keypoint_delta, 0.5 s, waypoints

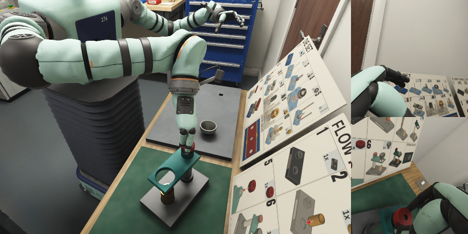R 24 342 318, 0 100 0, -9 0 -100, 14, tips 13 21 104, 13 58 105, 6 37 53. L 209 241 857, -20 39 -90, -83 42 37, 81, tips 13 10 103, 18 -89 104, 3 -89 105. Camera 492, -1 63 77, 100 1 0

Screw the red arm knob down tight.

R501500499481500503519500501t500498500i500502500m500500500 L500500500
